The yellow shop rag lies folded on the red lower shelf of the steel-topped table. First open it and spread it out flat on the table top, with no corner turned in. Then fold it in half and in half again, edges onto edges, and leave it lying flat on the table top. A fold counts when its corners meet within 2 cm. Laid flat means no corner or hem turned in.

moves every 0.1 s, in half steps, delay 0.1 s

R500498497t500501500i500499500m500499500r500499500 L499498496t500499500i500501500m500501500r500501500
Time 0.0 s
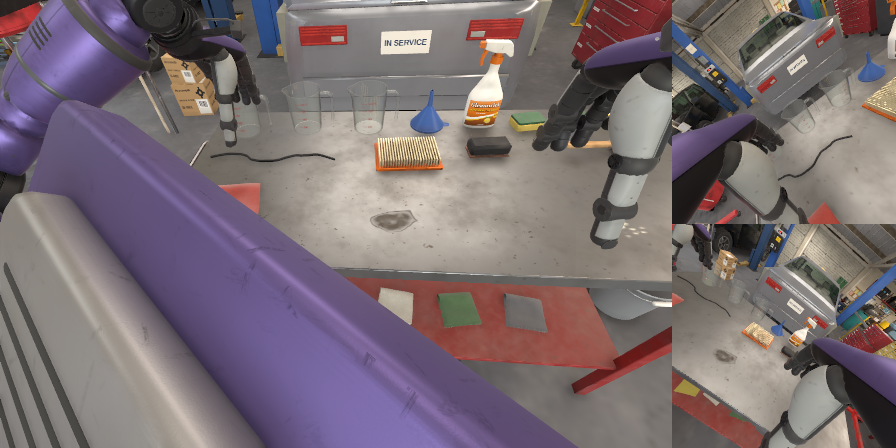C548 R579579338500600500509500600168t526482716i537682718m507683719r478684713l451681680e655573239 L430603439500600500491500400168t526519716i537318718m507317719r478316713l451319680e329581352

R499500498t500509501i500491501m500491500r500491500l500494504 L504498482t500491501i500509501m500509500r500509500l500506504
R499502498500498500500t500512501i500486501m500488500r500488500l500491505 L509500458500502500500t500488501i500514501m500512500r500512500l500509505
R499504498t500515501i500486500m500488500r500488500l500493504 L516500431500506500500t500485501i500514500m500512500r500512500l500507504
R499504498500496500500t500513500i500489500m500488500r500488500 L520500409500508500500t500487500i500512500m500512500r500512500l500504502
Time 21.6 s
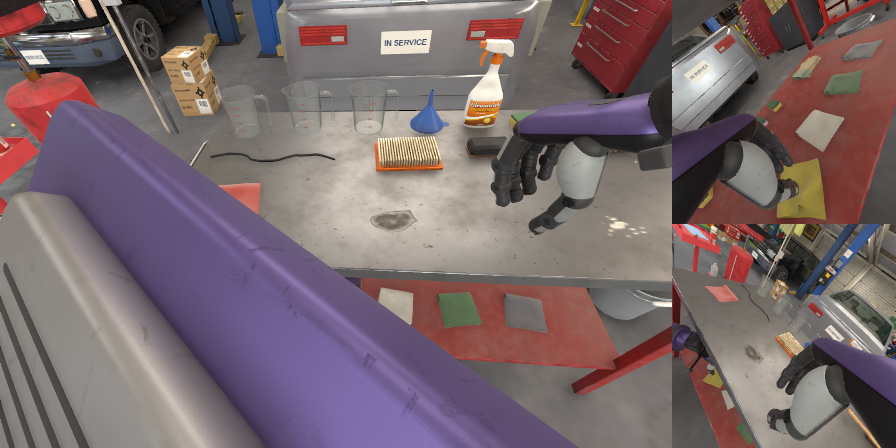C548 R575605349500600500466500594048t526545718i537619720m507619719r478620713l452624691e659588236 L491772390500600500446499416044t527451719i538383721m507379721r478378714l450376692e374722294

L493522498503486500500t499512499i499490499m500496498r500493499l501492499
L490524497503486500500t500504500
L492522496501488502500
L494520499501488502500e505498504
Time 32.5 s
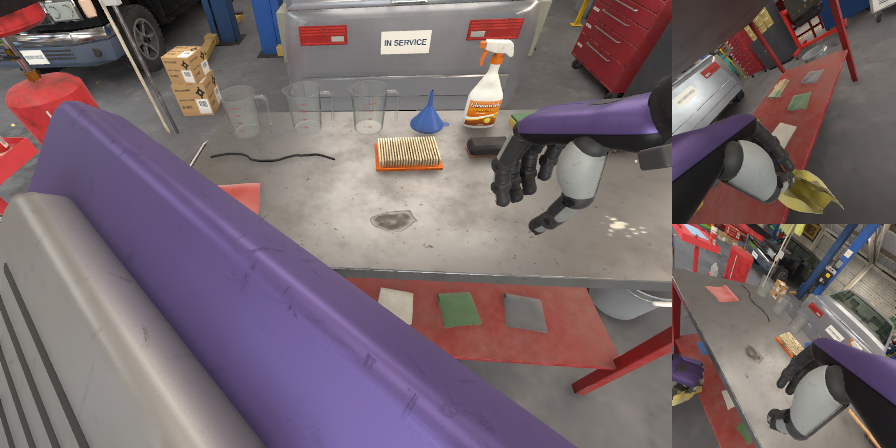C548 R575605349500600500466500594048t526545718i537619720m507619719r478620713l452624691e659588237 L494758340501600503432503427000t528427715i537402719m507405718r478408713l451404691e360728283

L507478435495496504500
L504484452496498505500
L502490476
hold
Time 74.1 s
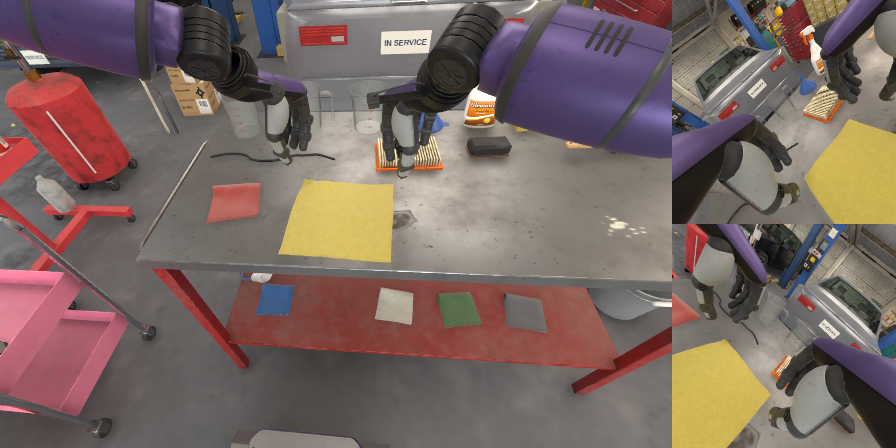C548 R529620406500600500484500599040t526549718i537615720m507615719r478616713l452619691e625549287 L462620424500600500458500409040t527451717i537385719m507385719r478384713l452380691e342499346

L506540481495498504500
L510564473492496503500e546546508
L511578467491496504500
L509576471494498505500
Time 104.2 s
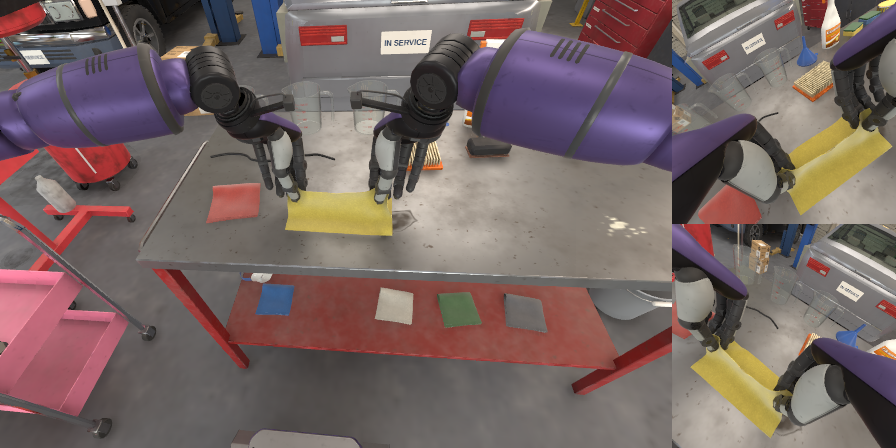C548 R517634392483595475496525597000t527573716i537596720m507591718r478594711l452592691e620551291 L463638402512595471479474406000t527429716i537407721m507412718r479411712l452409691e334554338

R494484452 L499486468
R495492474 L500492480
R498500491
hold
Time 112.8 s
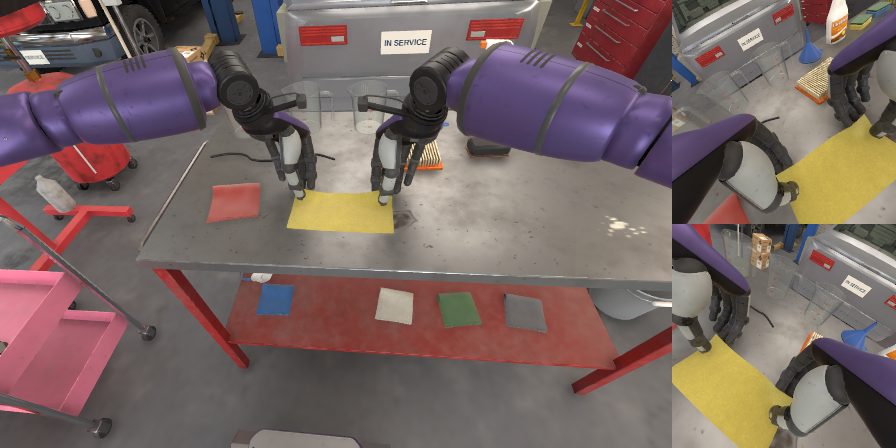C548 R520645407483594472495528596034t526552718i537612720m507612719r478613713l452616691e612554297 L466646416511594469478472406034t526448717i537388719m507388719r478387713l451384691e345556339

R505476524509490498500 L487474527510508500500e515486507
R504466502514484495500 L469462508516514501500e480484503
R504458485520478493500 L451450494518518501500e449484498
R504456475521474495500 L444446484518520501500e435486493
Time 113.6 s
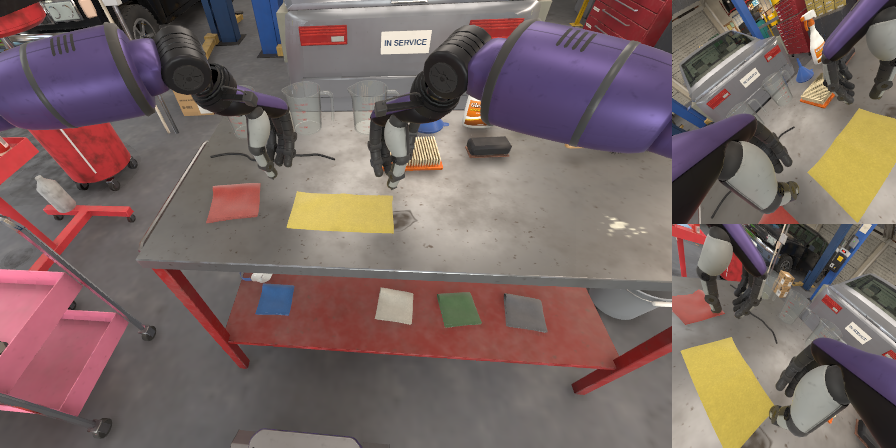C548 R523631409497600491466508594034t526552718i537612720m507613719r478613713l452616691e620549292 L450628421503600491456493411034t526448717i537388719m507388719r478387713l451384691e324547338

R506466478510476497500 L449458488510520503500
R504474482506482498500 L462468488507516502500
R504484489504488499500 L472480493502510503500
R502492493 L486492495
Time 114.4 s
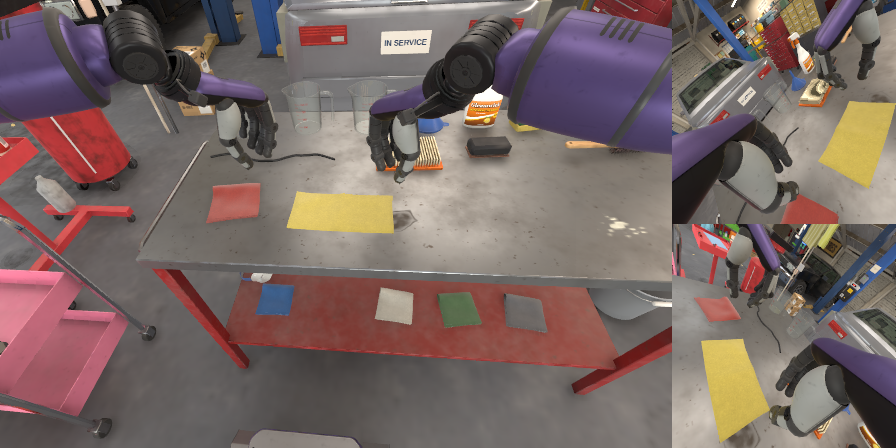C548 R525624405500600500450500587034t526552718i537612720m507613719r478613713l452616691e627546286 L439620419500600500443500418034t526448717i537388719m507388719r478387713l451384691e309543333

hold
L502496496
hold
R499500498 L499496496
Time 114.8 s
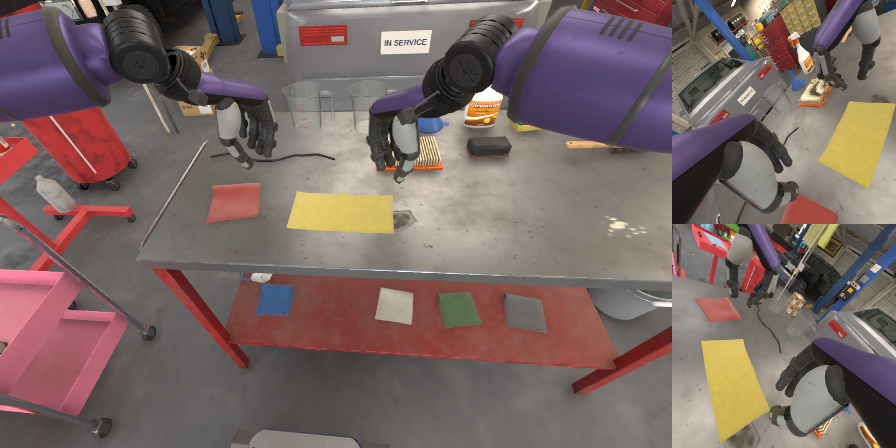C548 R525624405500600500450500587034t526552718i537612720m507613719r478613713l452616691e627546286 L439619419500600499443500418034t526448717i537388719m507388719r478387713l451384691e309543333

hold
R500498497
Rt500499500i500501500r500501500l500501500
R499498496500498500500t500491500i500509500m500509500r500510500l500510500
R495498496t500482500i500518500m500517500r500514500l500518500 L500498497
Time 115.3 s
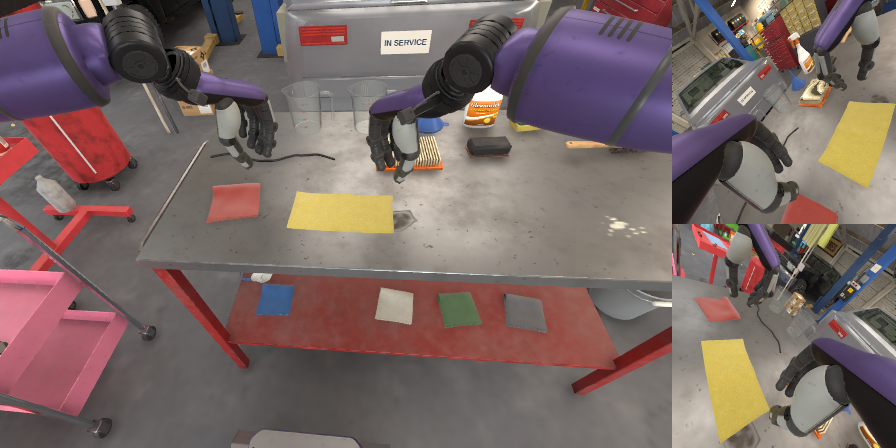C548 R525624405500600500450500587034t526552718i537612720m507613719r478613713l452616691e627546286 L439619419500600499443500418034t526448717i537388719m507388719r478387713l451384691e309542333

R492500496500496500500t500476500i500521500m500523500r500524500l500524500
R488500497500492500500t500474500i500524500m500524501r500518500l500523500
R484502495500490500500t500473500i500526500m500526500r500525500l500525499
R479502495500488500500t500475500i500527500m500523501r500527500l500523497e476502525
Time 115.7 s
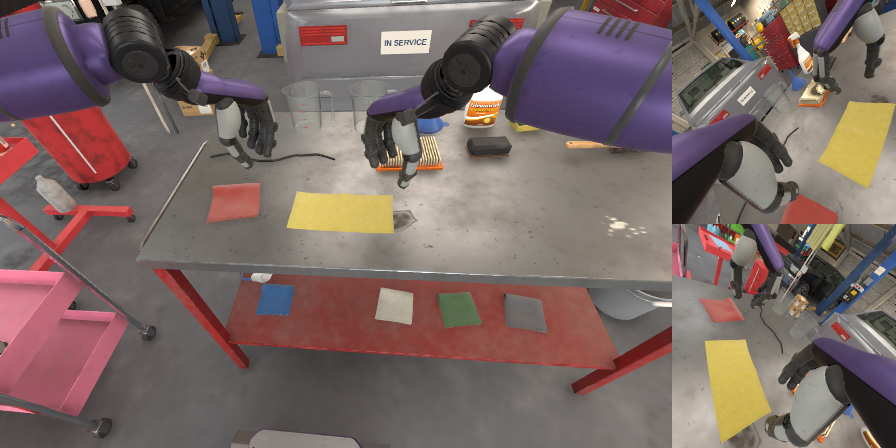C548 R523625405500600500447500585082t526527718i537635720m507637719r478636713l452642691e626546287 L439619419500600499443500418034t526448717i537388719m507388719r478387713l451384691e309542333

R475504493502486499500t500483500m500518500
R472506493502486499500l500506498
R471510491500484500500r500503499
R470512493501482502500
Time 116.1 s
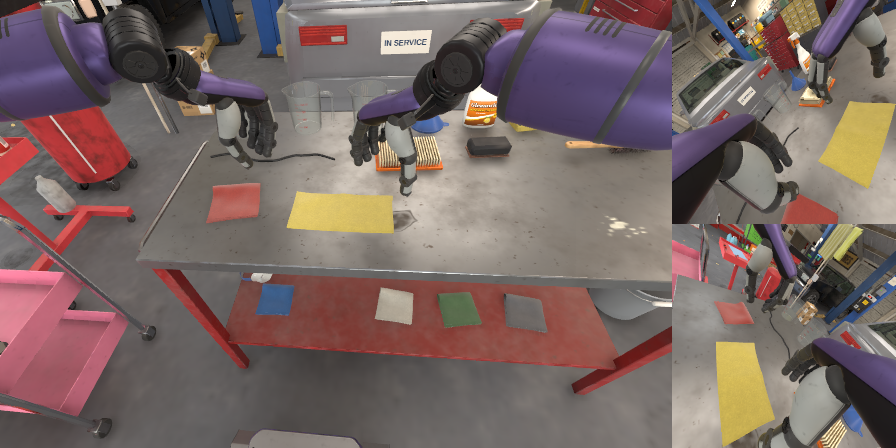C548 R519626404500600500439500579132t526503718i537661720m507661720r478662713l452663688e624546289 L439619419500600499443500418034t526448717i537388719m507388719r478387713l451384691e309542333

R468512494501480502500
R466512490501480502500
R466514490501482502500
R466516490501482502500
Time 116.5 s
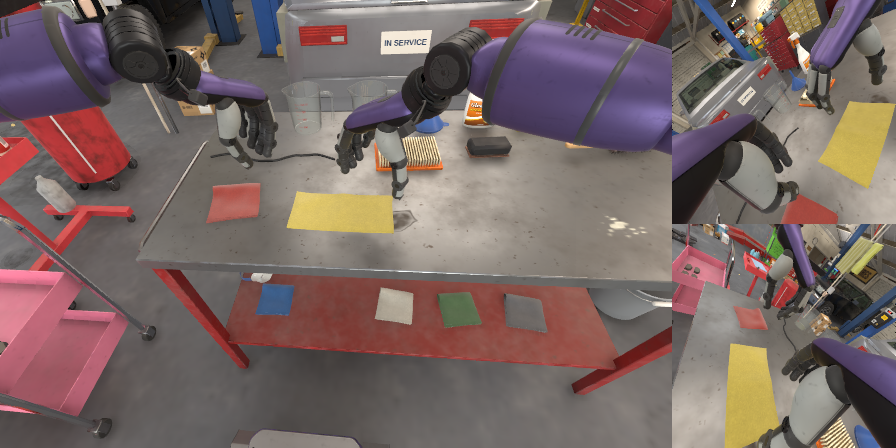C548 R511630403500600500426500568134t526502718i537662720m507663720r478663713l451666688e620548292 L439619419500600500443500418034t526448717i537388719m507388719r478387713l451384691e309542333

R465518493500480500500
R465520493500480500500
R467520492501482502500
R468520491501482502500
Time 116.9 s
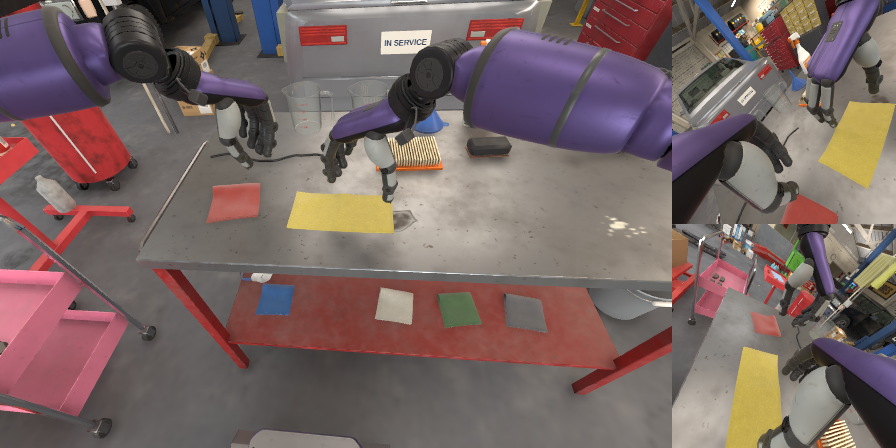C548 R505633402500600500418500557134t526502718i537662720m507663720r478663713l451666688e615551296 L439619419500600500443500418034t526448717i537388719m507388719r478387713l451384691e309542333

R471520491501484502500e457518526
R471522491501484502500e457518526
R474520495501486502500
R477522492500488500500
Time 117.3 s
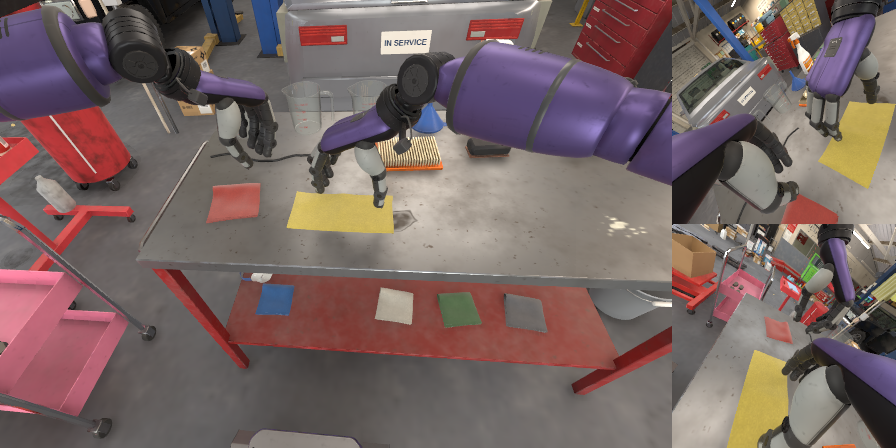C548 R497639401500600500409500542134t526502718i537662720m507663720r478663713l451666688e610553300 L439619419500600500443500418034t526448717i537388719m507388719r478387713l451384691e309542333

R484520495502492499500
R485518496501492502500
R489518496501494502500
R495518496
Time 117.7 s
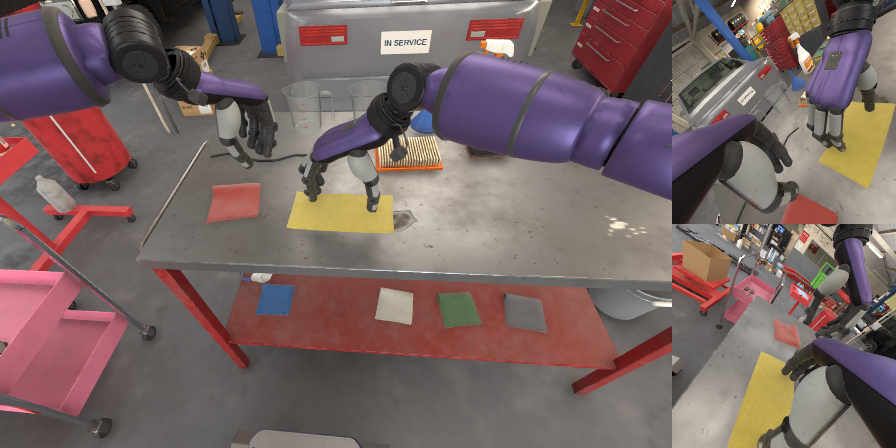C548 R493644400499600500406499534134t526502718i537662720m507663720r478663713l451666688e605556302 L439619419500600499443500418034t526448717i537388719m507388719r478387713l451384691e309542333

R498516497502500499500
R498512497
R498510497
R500508497
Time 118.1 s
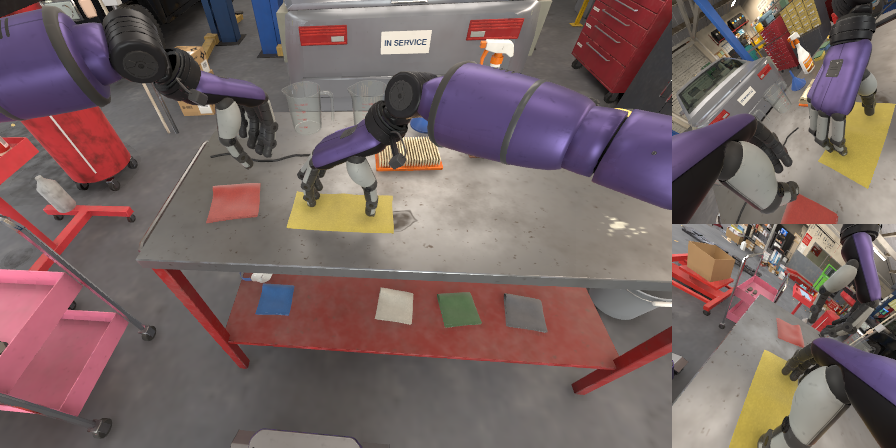C548 R492648400500600500405500533134t526502718i537662720m507663720r478663713l451666688e604558302 L439619419500600499443500418034t526448717i537388719m507388719r478387713l451384691e309542333

R500506497
R500502497
R500500497
hold
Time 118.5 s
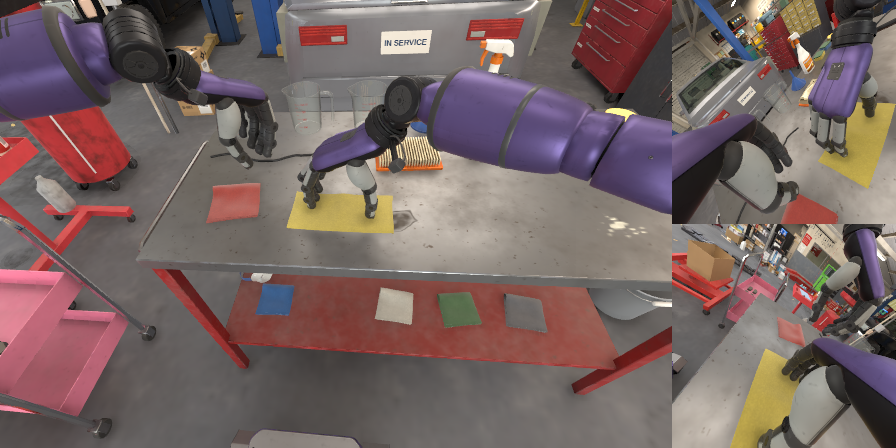C548 R492650400499600500406499533134t526502718i537662720m507663719r478663713l451666688e603559301 L439619419500600499443500418034t526448717i537388719m507388719r478387713l451384691e309542333

hold
R501500494500508500500
R503500490500518500500
R505500486500526500500t501499500
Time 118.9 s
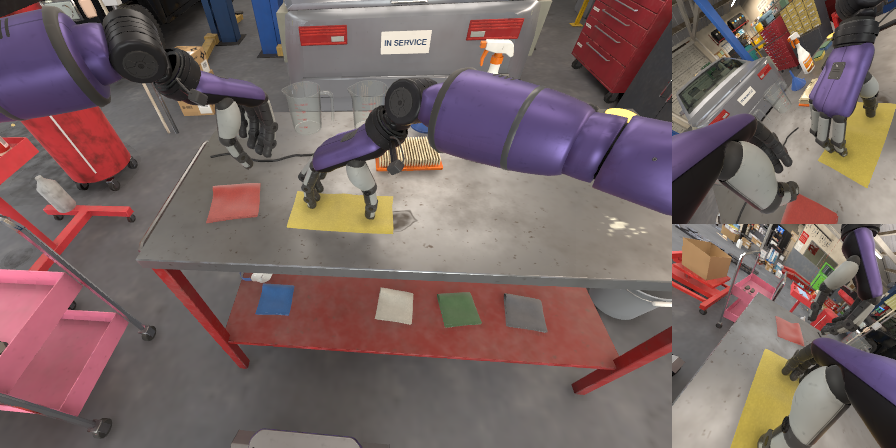C548 R492650400499600500406499535135t526502718i537662720m507663719r478663713l451666688e604559301 L439619419500600499443500418034t526448717i537388719m507388719r478387713l451384691e309542333

R507500485500530500500e506498495
R508500484500532500500m500499500
R507500482499532498500i500501500m500500499r500498500
R506502481500532500500t500504500i500499500m500499500r500495500l500496502
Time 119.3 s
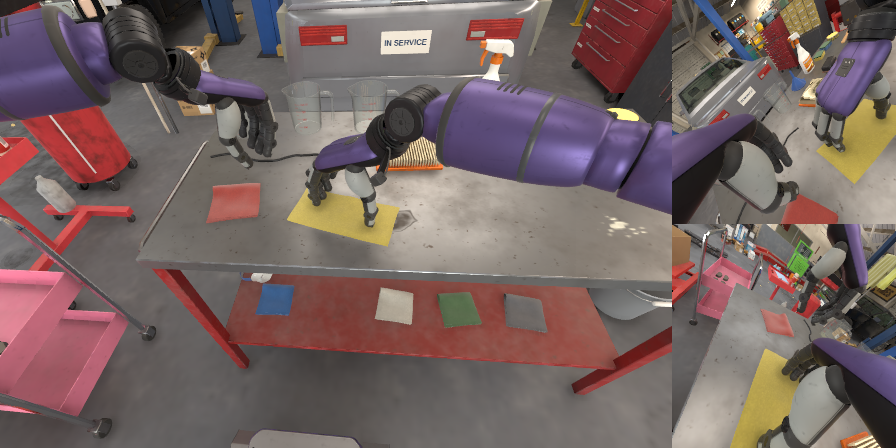C548 R493650397499600501419499559136t526501718i537662720m507663719r478663713l451666688e610558297 L439619419500600499443499418034t526448717i537388719m507388719r478387713l451384691e309542333

R506502481500532500500t500506500i500498500m500499500
R507500482499532498500
R504502482499532498500i500498500m500498500r500497500l500498501
R504502482499532498500i500498500m500497500r500497500l500499500
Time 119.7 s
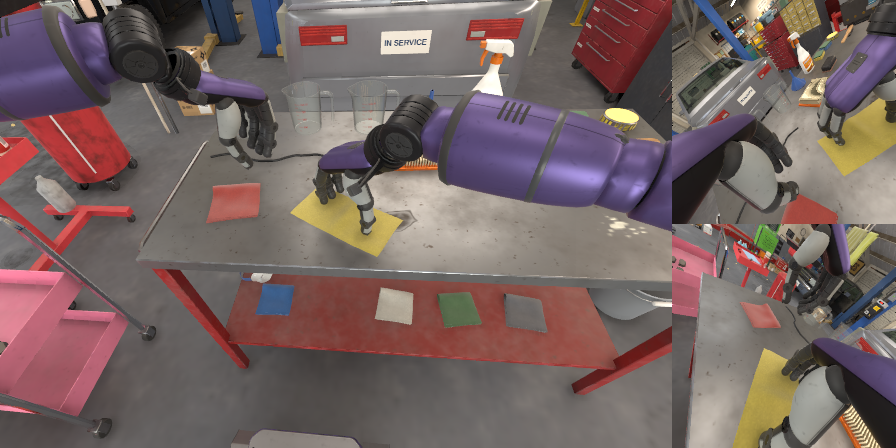C548 R495650394499600501438499578129t526506718i537661720m507662719r478659713l452660690e613561292 L439619419500600499443499418034t526448717i537388719m507388719r478387713l451384691e309542333

R504502482499532498500r500497500e482522503
R504502482499532498500r500498500l500499500
R504502482499532498500i500499500m500499500r500498500l500499501
R504502482498532497500m500499500
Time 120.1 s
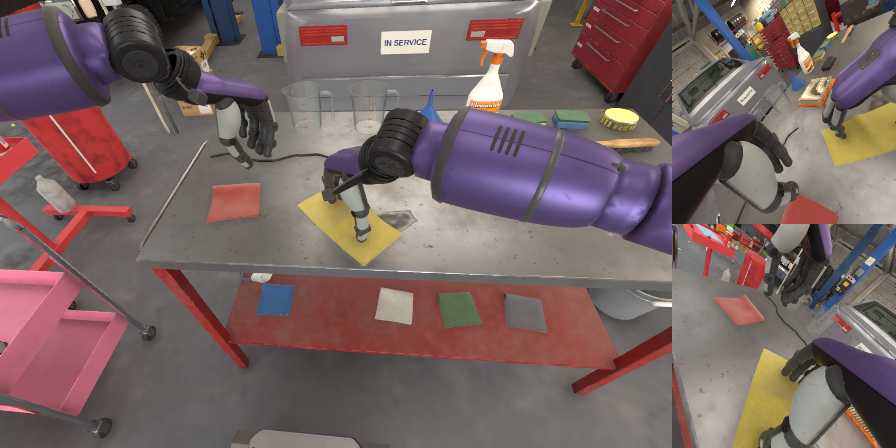C548 R496650392498600501458498591127t526506718i537659720m507660719r478656712l452658690e613566289 L439619419500600499443499418034t526448717i537388719m507388719r478387713l451384691e309542333

R503502483499532496500t501499500
R503502483499532496500r500499500
R505502484498532497500e463522517
R505502484498534497500e461520518
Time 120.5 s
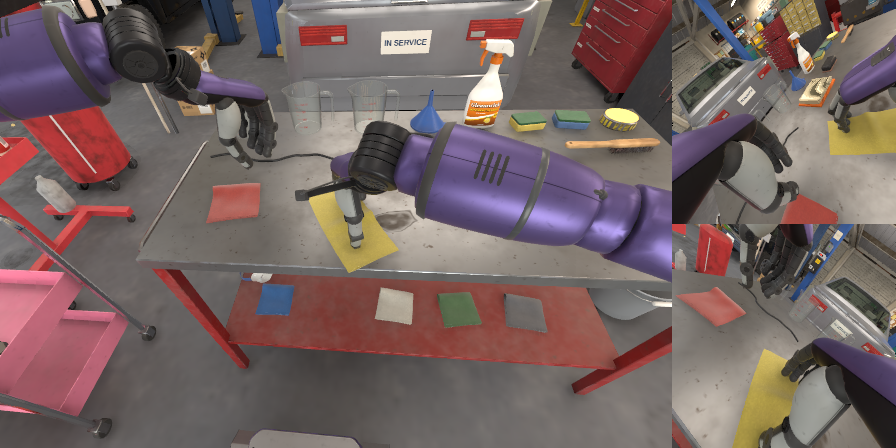C548 R498649388498600502488498599126t526506718i537658720m507659719r478654712l452657691e610573287 L439619419500600499443499418034t526448717i537388719m507388719r478387713l451384691e309542333

R505502484498534497500e457522519
R504502482496532495500e455522520
R504502482496532495500e452522523
R504502485496530495500e454520522
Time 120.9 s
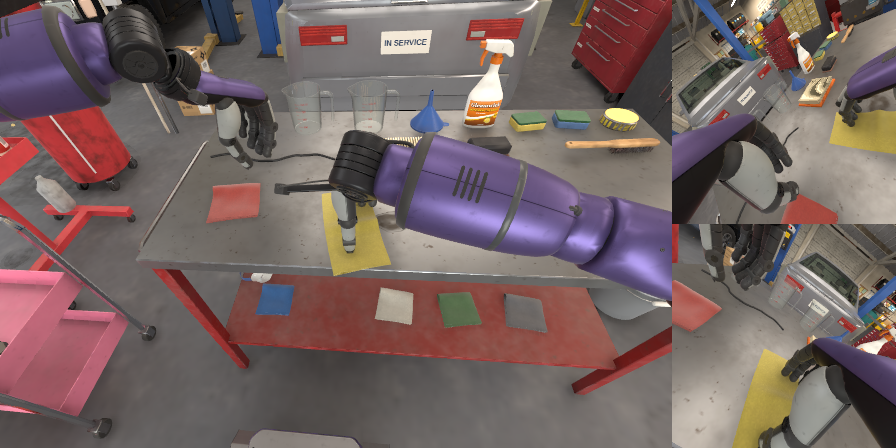C548 R499650385498600502515499599126t526506718i537658720m507659719r478654712l452657691e605578288 L439619419500600499443499418034t526448717i537388719m507388719r478387713l451384691e309542333

R503502488496526495500e455518520
R503500488496522495500e460514520
R502500489498516497500e466510518
R500502493498508497500e475504513
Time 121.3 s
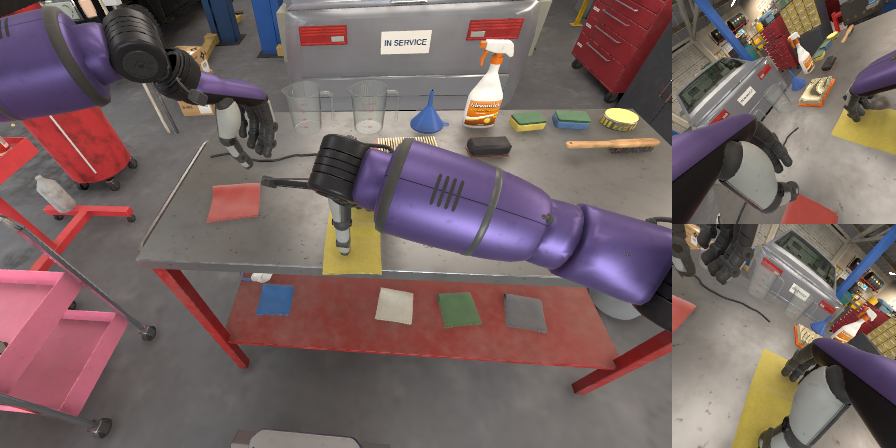C548 R500650383499600502535499594126t526506718i537658720m507659719r478654712l452657691e599582290 L439619419500600499443500418034t526448717i537388719m507388719r478387713l451384691e309542333

hold
R500500497
hold
hold
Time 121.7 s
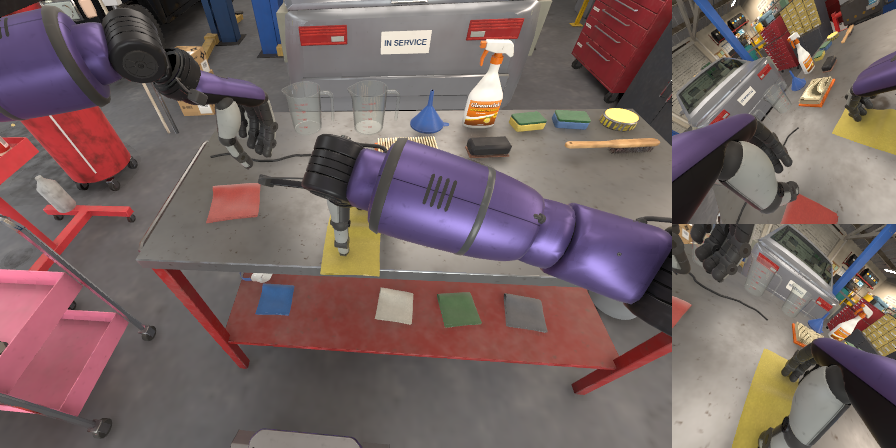C548 R501650382500600501537499593126t527506718i537658720m507659719r478654712l452657691e597583291 L439619419500600499443500418034t526448717i537388719m507388719r478387713l451384691e309542333

hold
R498500491
R498500487
hold
hold
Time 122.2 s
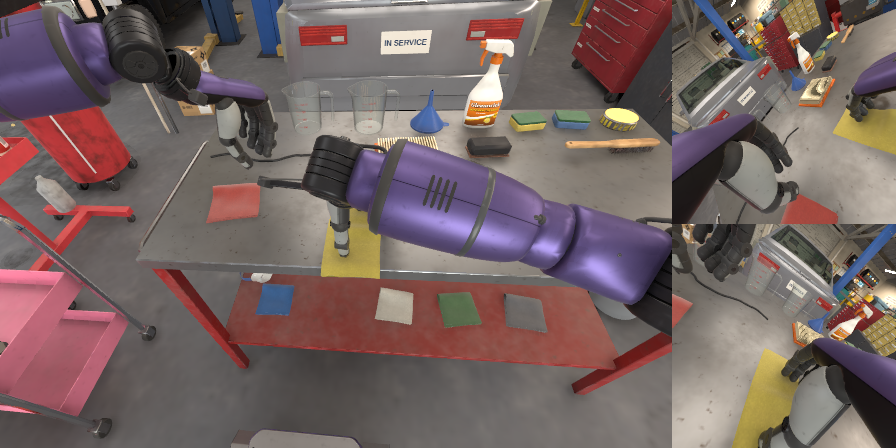C548 R500650381500600501536499593127t527506718i537658720m507659719r478654712l452657691e597583290 L439619419500600499443500418034t526448717i537388719m507388719r478387713l451384691e309542333

hold
hold
hold
hold
R500476493504500499500t500505500i500497500m500498500
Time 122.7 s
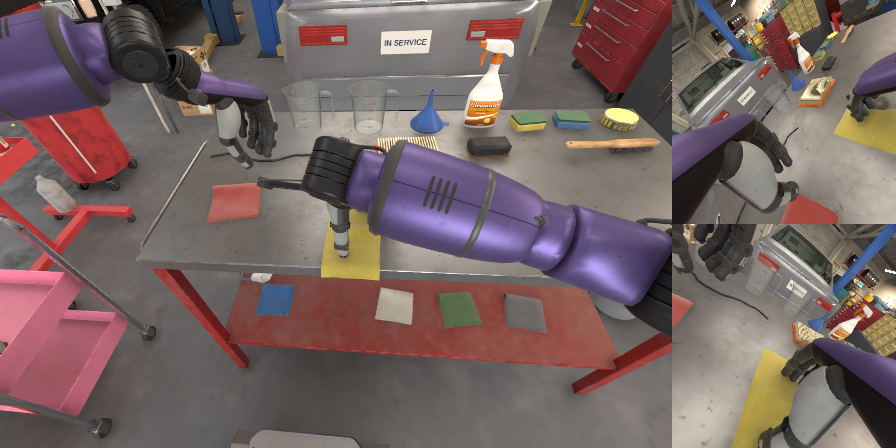C548 R500650381500600501536499593127t527506718i537658720m507659719r478654712l452657691e597583290 L439619419500600499443500418034t526448717i537388719m507388719r478387713l451384691e309542333

R498454484510500497500t500514500i500493500m500496500
R493448463520496493500t500523500i500488500m500493500r500499500l500499500
R489462441527490490500t501525499i500486500m500491500r500496500l500496500e518500487
R487480425532486489500t499500500i500497500m500494500r500492500l500492500e524508475
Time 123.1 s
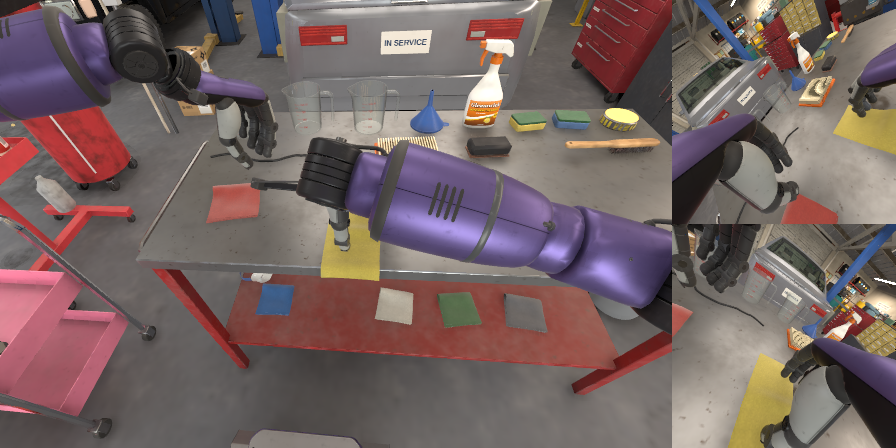C548 R500643379501600507536493593114t527515718i537653720m507656719r478654712l452657691e598583289 L439619419500600499443499418034t526448717i537388719m507388719r478387713l451384691e309542333

R486494421531484492500t499499500i500493500m500489500r500488500l500487500e522516466
R486502421528484491500t499505500i500488500m500488500r500488500l500488500e521518465
R486502421528484491500t500509500i500489500m500488500r500488500l500488500e520518466
R486502421528486491500t500509500i500488500m500488500r500488500l500488500e515518467
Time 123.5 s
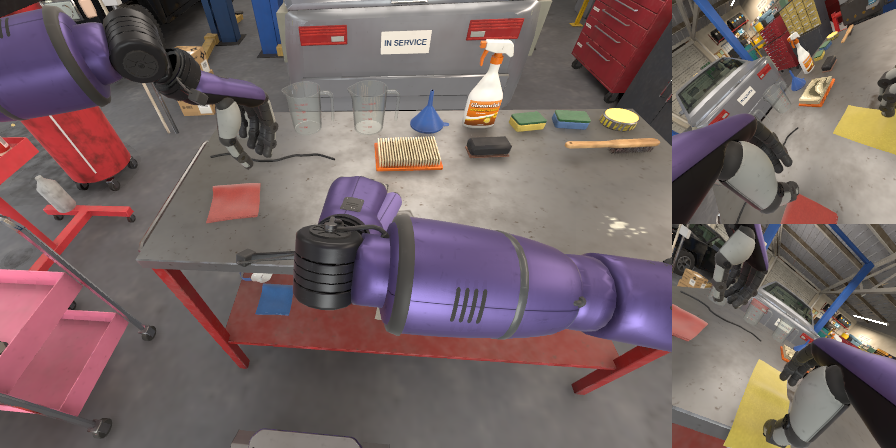C548 R498638364506593536524464590088t526527718i537640720m507642719r478641713l452643691e604586281 L439619419500600499443499418034t526448717i537388719m507388719r478387713l451384691e309542333

R487504422527486493500t500508500i500487500m500488500r500488500l500488500e515516467
R492504449516490495500t500508500i500487500m500488500r500488500l500488500
Rt500509500i500494500m500488500r500488500l500495500
Rt500503500i500498500m500495500r500495500l500495500
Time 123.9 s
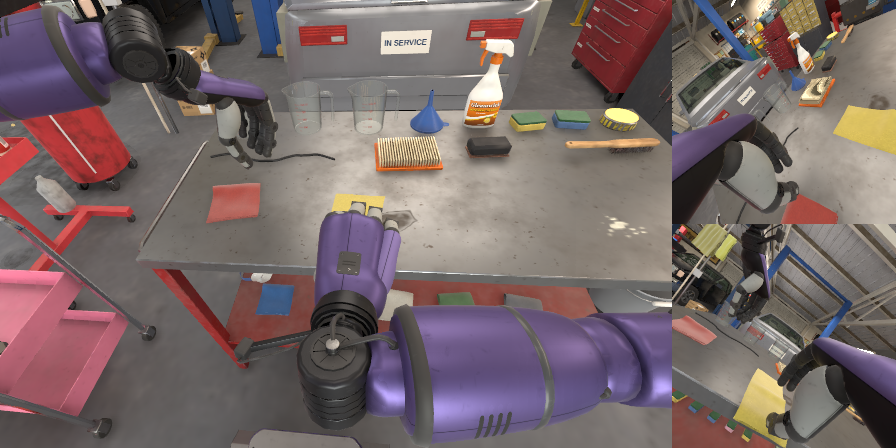C548 R495637350507582557513443581060t526539718i537623720m507627719r478626713l452628691e607591274 L439619419500600499443499418034t526448717i537388719m507388719r478387713l451384691e309542333

Rt501508498i500493498m500498499r500496500l500496500
Rt500502500i500496500m500497500r500498500
Rt500504499i500497499m500498500
Rt500511498i500495499m500496499
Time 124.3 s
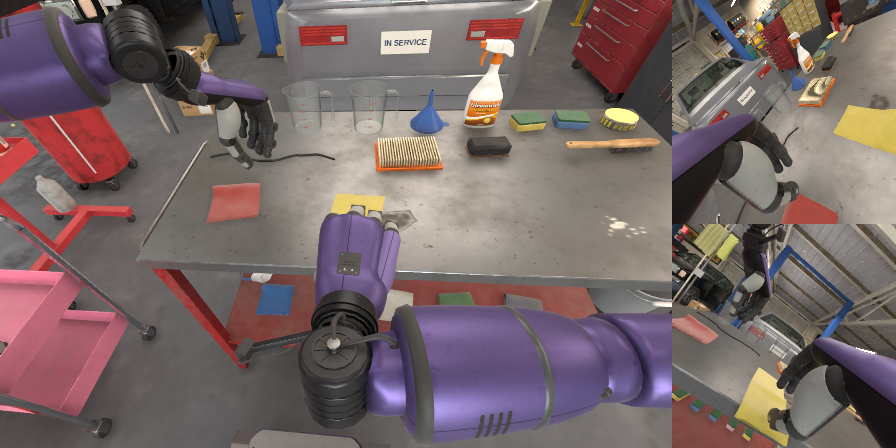C548 R495638351507583555513445582047t527546717i536617719m507621719r478620713l452623691e607590274 L439619419500600499443499418034t526448717i537388719m507388719r478387713l451384691e309542333

R499498498t500501500i500499500m499500500
R499498496502500499500t500506499i500497500m500498500
R497500480509496498500t500497501i500502501m500500501
R494502465516494498500t500505500i500498500m500498500
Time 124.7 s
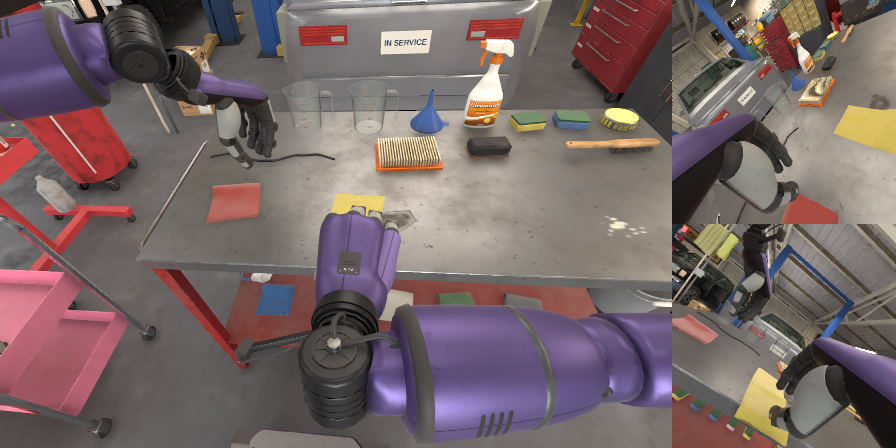C548 R495638351507584554513445583038t527551716i536614719m507618718r478618713l452622691e607590274 L439619419500600499443500418034t526448717i537388719m507388719r478387713l451384691e309542333

R493504463518494497500t499494502i500503501m500500501
R493508470518496497500e498506494 L499496496
R495522474524498495500e493514490
R497536475531498495500t500498500e488528477
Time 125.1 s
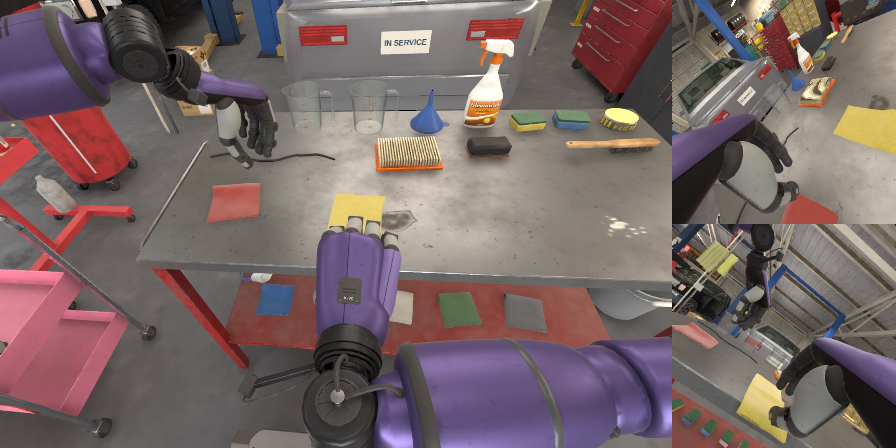C548 R495638345506577564509436576039t526550717i536615719m507617719r478618713l452622691e608593270 L439619419500600499443500418034t526448717i537388719m507388719r478387713l451384691e309542333

R497546475535498497500e483546453
R497548480538498497500e480550445
R497550480538498497500e475552442 L500498497
R497548482535500497500e469548451
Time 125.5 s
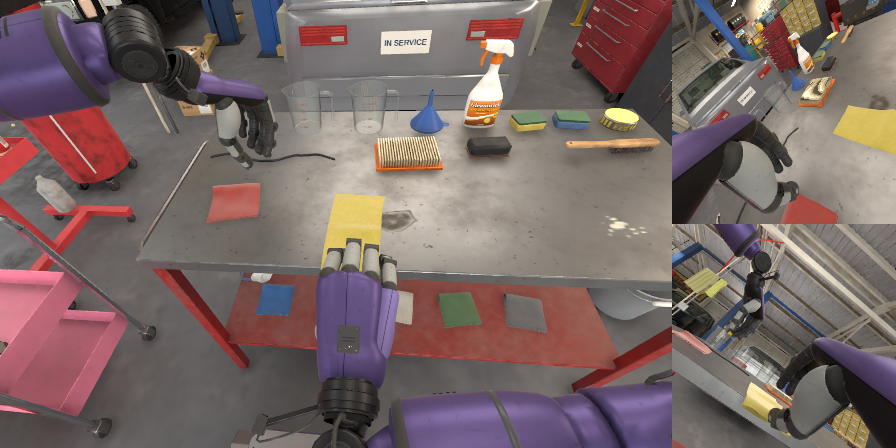C548 R494645341508556583505417555044t526547718i536617720m507617720r478618713l452621691e604603260 L439619419500600499443500418034t526448717i537388719m507388719r478387713l451384691e309542333

R498546484532500496500e464544457
R499542486530500497500e463538463
R499534488520498497500e469530471
R498522491512498499500e479520481
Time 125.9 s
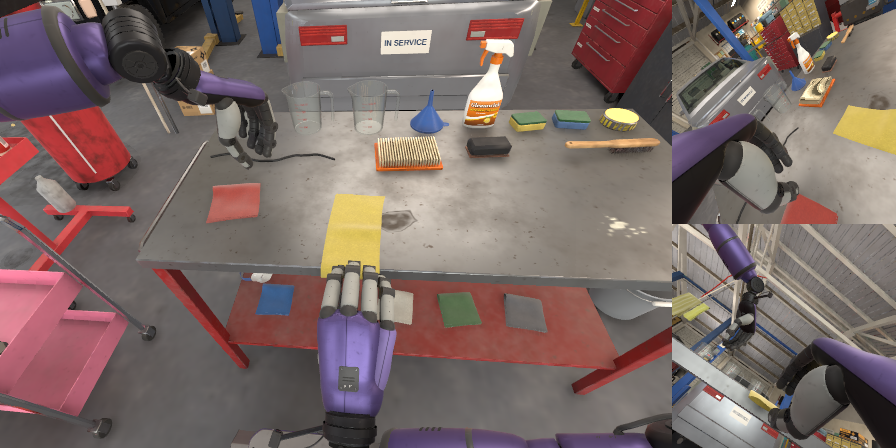C548 R494652339509533594503406533044t526547718i536617720m507617720r478618713l452621691e595614248 L439619419500600499443500418034t526448717i537388719m507388719r478387713l451384691e309542333

R499510496502500499500
hold
hold
hold
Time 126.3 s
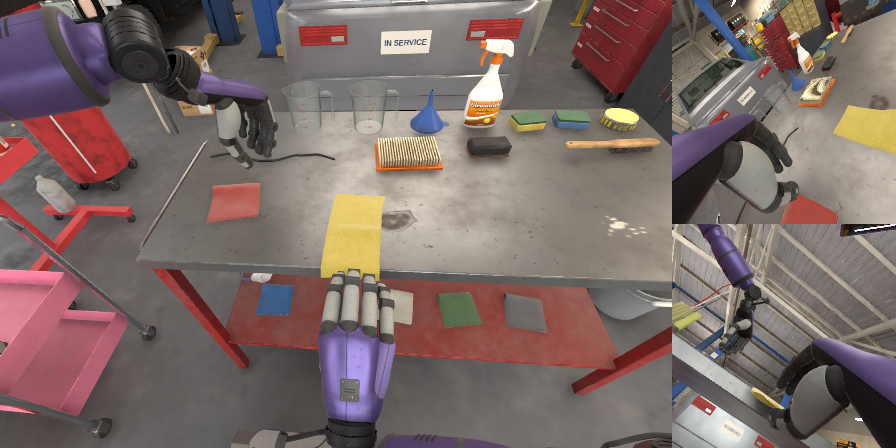C548 R494656338509523597502403523044t526547718i536617720m507617720r478618713l452621691e592617245 L439619419500600499443500418034t526448717i537388719m507388719r478387713l451384691e309542333

R500500497
hold
hold
R500500500
R501502514e494504495
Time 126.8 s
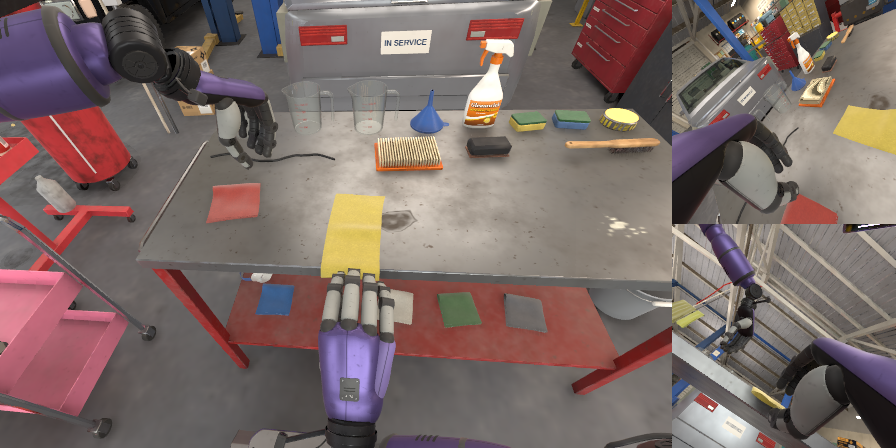C548 R494656338509525597502403525044t526547718i536617720m507617720r478618713l452621691e593616245 L439619419500600499443500418034t526448717i537388719m507388719r478387713l451384691e309542333

R503506528e492508486
R503508535e492506499
R503504535e492500516
R503500535
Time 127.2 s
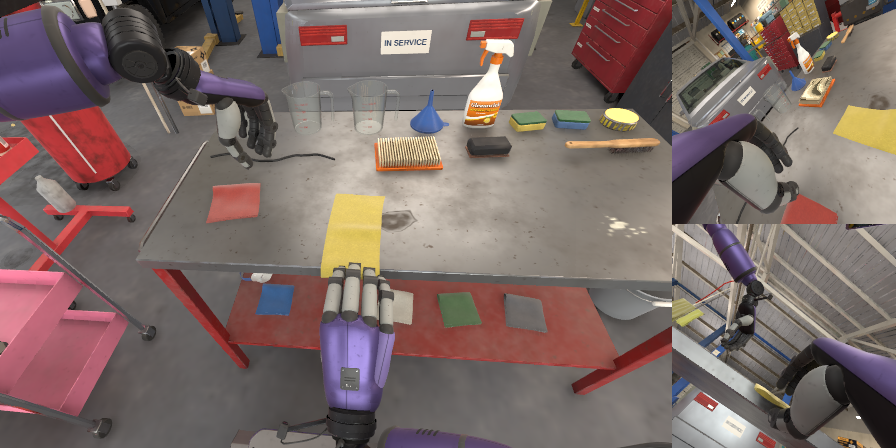C548 R494657343509525596502403525044t526547718i536617720m507617720r478618713l452621691e592618243 L439619419500600499443500418034t526448717i537388719m507388719r478387713l451384691e309542333

R503498530
R502498516500500500500
R501498504
hold
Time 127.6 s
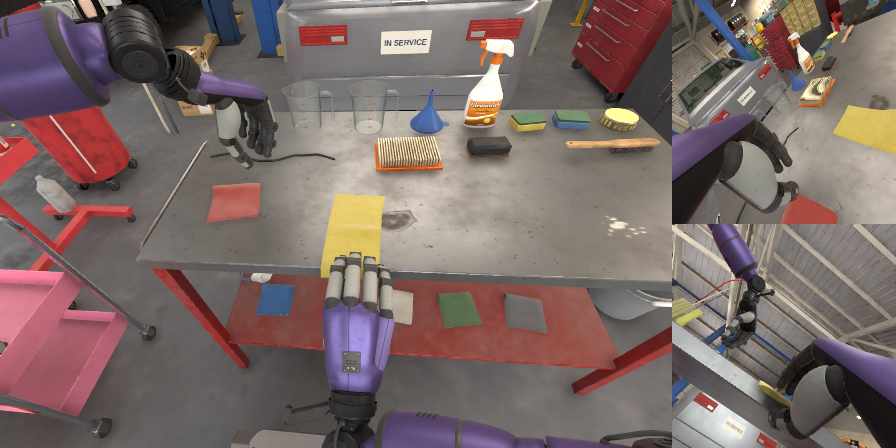C548 R495658350509524597502403524044t526547718i536617720m507617720r478618713l452621691e592617245 L439619419500600499443500418034t526448717i537388719m507388719r478387713l451384691e309542333

hold
Rt500506500i500494500m500494500r500496500l500495500
hold
Ri500494500m500494500r500496500l500495500
Rt500505500i500494500m500494500r500496500l500495500
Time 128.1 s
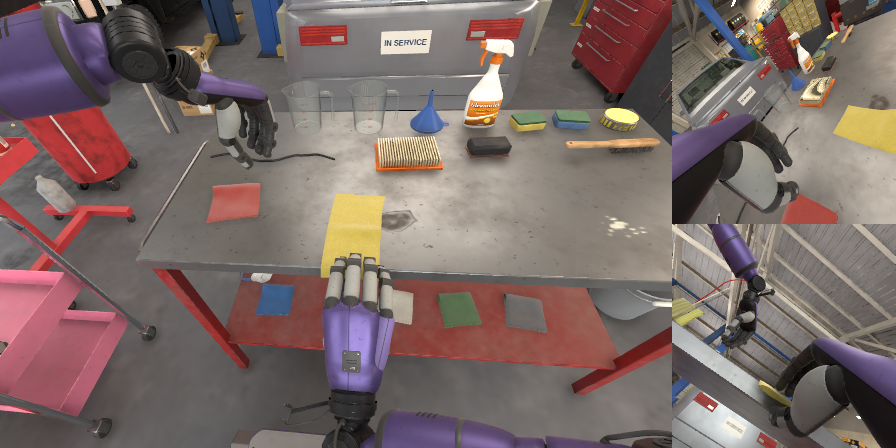C548 R495658350509525597502403524035t526551718i536611720m507612720r478614713l452617691e592617245 L439619419500600499443500418034t526448717i537388719m507388719r478387713l451384691e309542333

Rt500505500i500494500m500494500r500496500l500495500
Rt500505500i500494500m500494500r500496500l500495500
Rt500506499i500493499m500494499r500496500l500495500
Rt500507499i500493499m500493499r500496500l500495500
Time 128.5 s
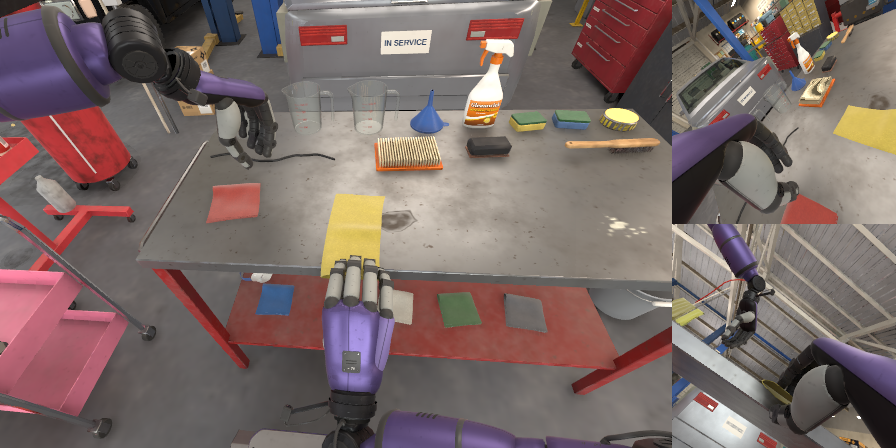C548 R495658350509525597502403524026t526554718i537606720m507606720r478610713l452611691e592617245 L439619419500600499443500418034t526448717i537388719m507388719r478387713l451384691e309542333

Ri500493499m500493499r500496500l500495500
Rt501504499i500497499m500497499r500493500l500492500
Rt501513497i500492498m500495498r500490500l500493500
Rt502522494i499488496m500492497r500491500l500494500
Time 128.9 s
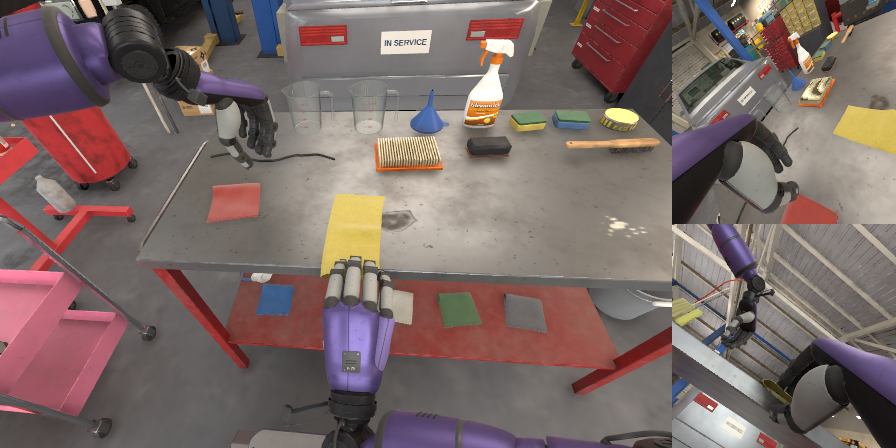C548 R495657350509524597502403524023t526554718i537604720m507604721r478603713l452603691e592617245 L439619419500600499443500418034t526448717i537388719m507388719r478387713l451384691e309542333

Rt503529491i499484495m500490496
Rr501495498
Rt503530491i499484495r501494498
hold
Rr500495498
Rm501490496r500495498l500499500
hold
Rr501495498
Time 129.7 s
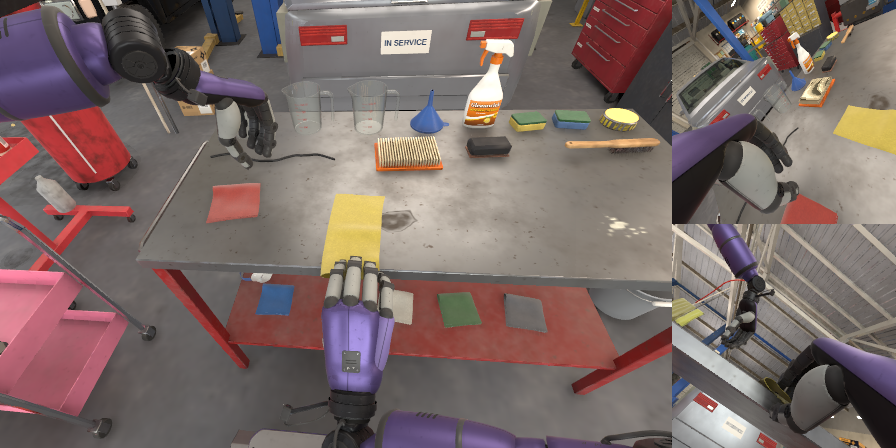C548 R495657350509524597502403524022t526554719i536602720m507603720r478600714l452599691e592617245 L439619419500600499443500418034t526448717i537388719m507388719r478387713l451384691e309542333

Rt503531491
hold
Ri499484495
hold
Rl500499500
Ri499483494
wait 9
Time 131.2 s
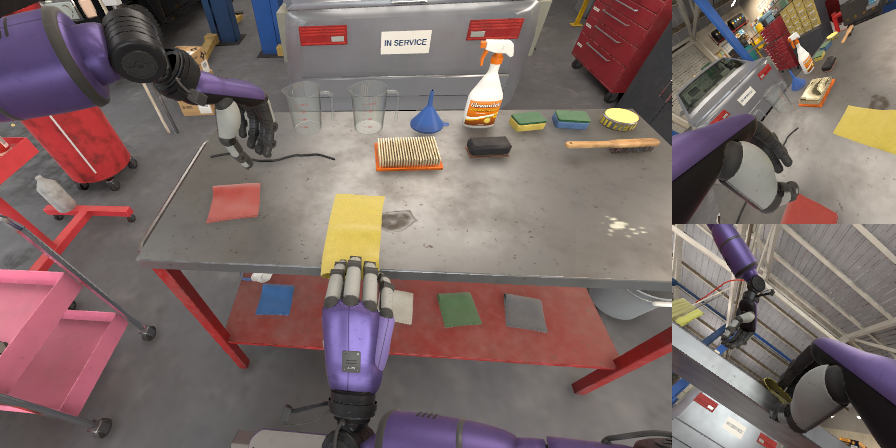C548 R495657350509524597502403524021t526555719i536602720m507603720r478600713l451597691e592617245 L439619419500600499443500418034t526448717i537388719m507388719r478387713l451384691e309542333

hold
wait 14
R500502500
R500500497
R500498497
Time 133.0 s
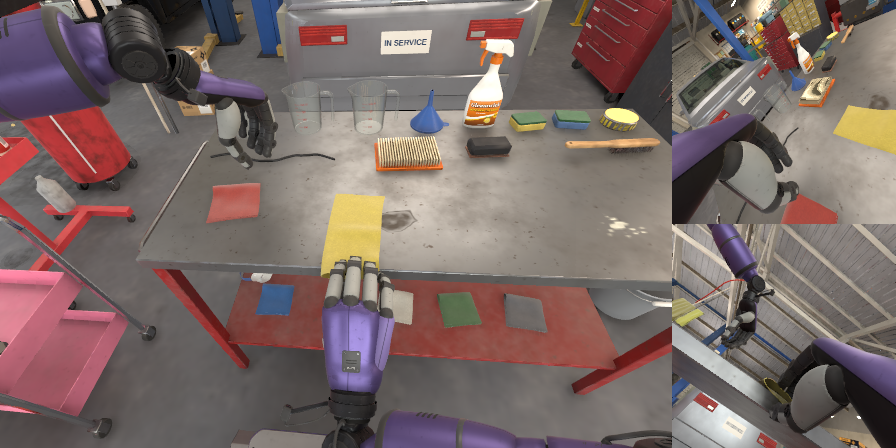C548 R495657350509525597502403524021t526554719i536602720m507602720r478600713l451597691e592617245 L439619419500600499443500418034t526448717i537388719m507388719r478387713l451384691e309542333

R499498496
R499496496
R500494493
Rt503532490m500491497
